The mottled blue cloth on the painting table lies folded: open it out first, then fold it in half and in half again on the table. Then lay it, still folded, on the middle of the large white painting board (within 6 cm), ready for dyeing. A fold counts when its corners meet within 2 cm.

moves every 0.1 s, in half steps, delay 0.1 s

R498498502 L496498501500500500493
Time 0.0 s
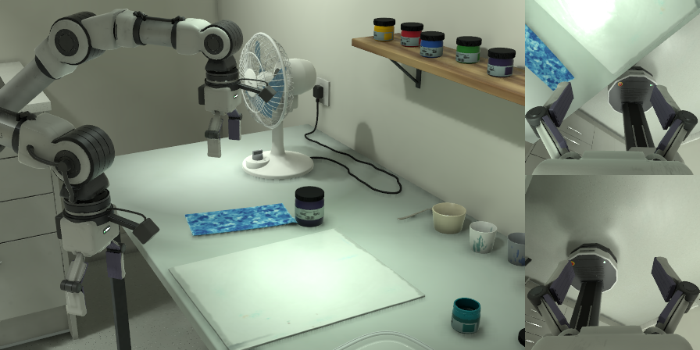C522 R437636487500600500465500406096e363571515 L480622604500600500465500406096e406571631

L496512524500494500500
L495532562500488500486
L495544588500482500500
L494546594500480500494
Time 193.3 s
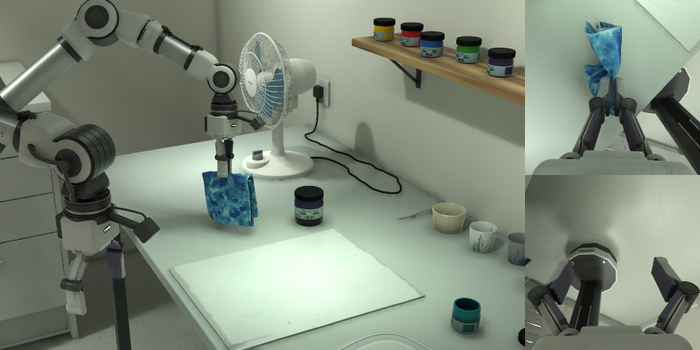C522 R437636487499600499465499406096e363571515 L477658662498598481449482416003e407573685

L511500461477460504500
L511500461477460504500
L509500463477462506500
L509498461477462506500
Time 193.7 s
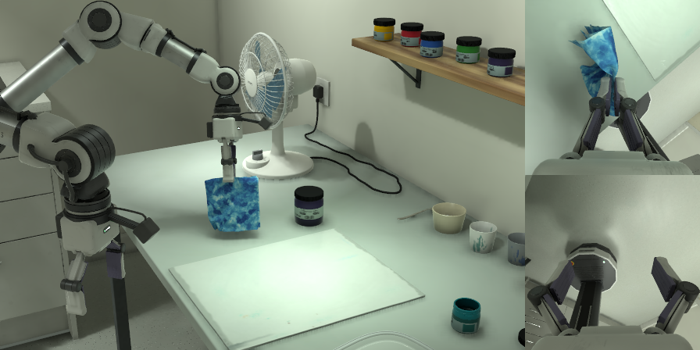C522 R437636487499600500465499406096e363571515 L480658653502594465476467409003e408574685

L511498461479460504500
L511498461479460504500
L511498463477460504500
L511500463477460506500
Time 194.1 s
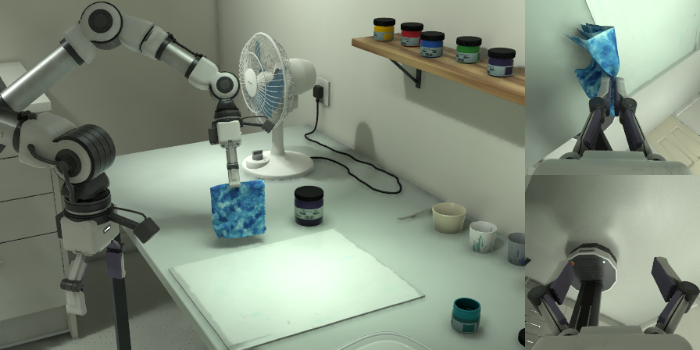C522 R437636487499600500465499406096e363571515 L483658645510588453504452412003e408575684

L510498465479462504500
L506498479487476502500
L499498492
hold
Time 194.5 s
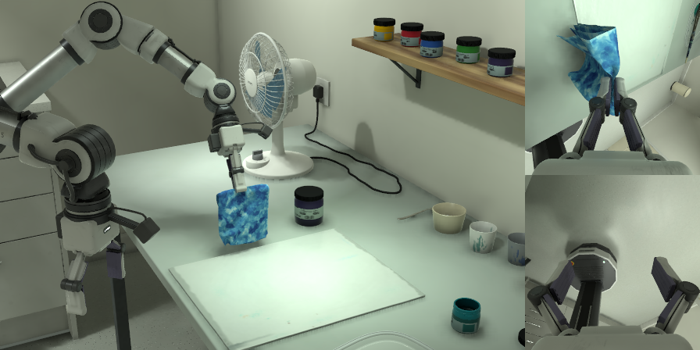C522 R437636487499600500465499406096e363571515 L486658639519582445526442423003e408574684

hold
hold
hold
hold
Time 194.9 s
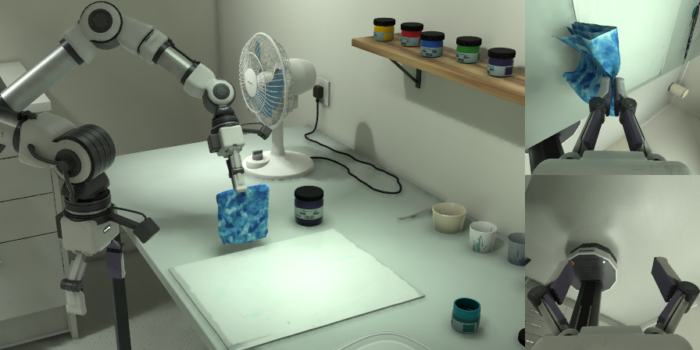C522 R437636487499600500465499406096e363571515 L486658639520581445527441424003e408574684

hold
hold
hold
hold
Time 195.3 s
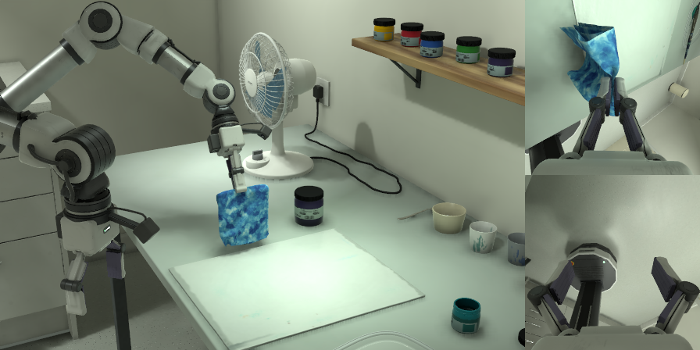C522 R437636487499600500465499406096e363571515 L486658639520581445527441424003e408574684

hold
hold
hold
hold
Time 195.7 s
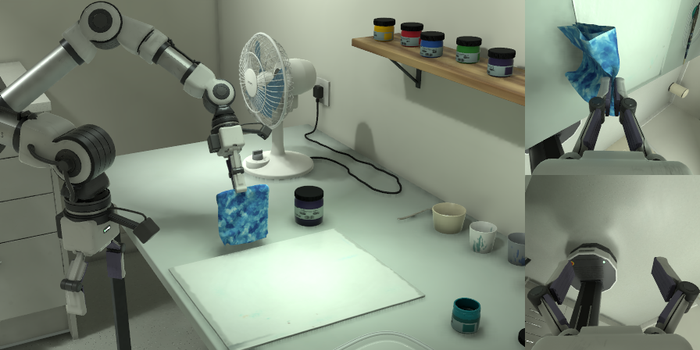C522 R437636487499600500465499406096e363571515 L486658639520581445527441424003e408574684

hold
hold
hold
hold
